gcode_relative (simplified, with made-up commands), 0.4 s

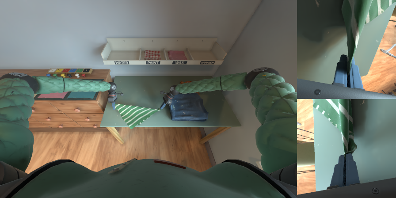R 652 -123 819, -39 51 -77, 91 11 -40, 2. L 654 331 812, -53 0 -85, -85 0 53, 2. Base. Head 0 52. Camera 141 1 1621, 61 0 -79, 0 -100 0

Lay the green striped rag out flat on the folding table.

T1 G91 G1 X2.5 Y0.3 Z-2.1 A0.0 B0.0 C0.0 S2.8
T2 G91 G1 X2.8 Y0.6 Z-4.2 A0.0 B0.2 C0.0 S1.8
